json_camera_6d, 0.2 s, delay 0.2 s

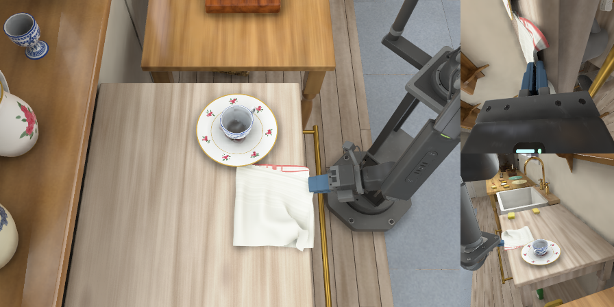R 211 80 1072, -93 14 34, 37 38 85, 3. Camera 1039, -2 -40 -92
{"arm": {"position": [0.211, 0.080, 1.072], "rotation": [0.007, -0.916, 0.402, 0.372, 0.376, 0.849], "gripper": 0.003}}

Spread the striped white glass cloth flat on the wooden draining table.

{"arm": {"position": [0.207, 0.071, 1.058], "rotation": [-0.010, -0.914, 0.406, 0.388, 0.371, 0.844], "gripper": 0.000}}
